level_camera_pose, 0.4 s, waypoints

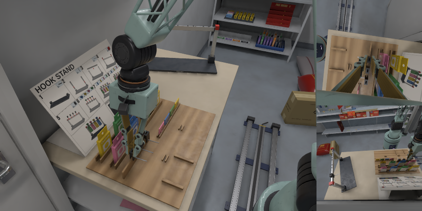R -78 592 481, -6 99 -13, -91 0 42, 14. Base. Camera 1529, 1 64 76, 100 -1 0
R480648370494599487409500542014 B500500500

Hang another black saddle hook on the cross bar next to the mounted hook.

R481637376494599487409500542009
